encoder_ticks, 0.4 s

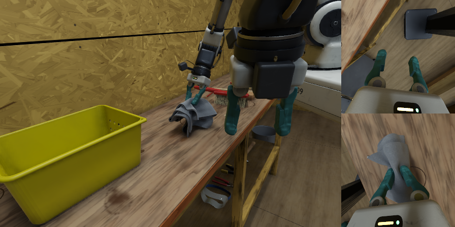R joints 21 30 -23 128 74 40 33, 373 -348 108, 41 24 -88, 63 -77 9, 10. L joints 34 14 48 123 0 48 -95, 379 85 210, -5 -17 -98, -95 30 0, 50. Torso joints 779. Camera 517 316 331, -9 -93 -37, -99 13 -7
2290,2392,1789,3504,2895,2501,2421,10,2439,2208,2594,3448,2044,2596,971,50,779

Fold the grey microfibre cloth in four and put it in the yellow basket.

2322,2493,1807,3402,3000,2489,2314,9,2440,2207,2595,3449,2045,2597,970,50,778
